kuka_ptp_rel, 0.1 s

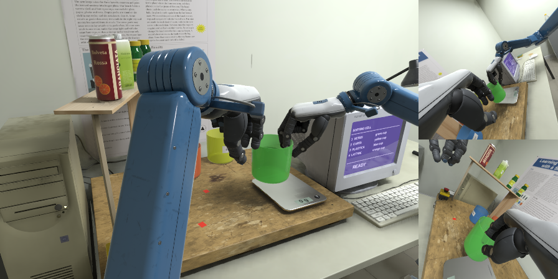R joints 56 35 -53 113 58 -60 13, 720 14 188, 19 25 -95, 59 75 31, 0, tips 21 58 176, 33 78 177, 9 78 177, -14 61 79, -31 59 72. L joints 22 44 14 133 87 -87 -8, 555 279 302, 24 -31 -92, -56 73 -39, 27, tips 21 -42 176, 34 -91 178, 8 -91 178, -14 -57 93, -31 -55 84. Torso joints 305. Camera 51 577 542, 86 -36 -35, -39 -92 -1

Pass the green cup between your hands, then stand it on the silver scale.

R: PTP_REL {A1 -1.23, A2 0.61, A3 0.51, A4 1.30, A5 -3.80, A6 -0.81, A7 4.05}
R: GRIP(0.5)
L: GRIP(27.1)
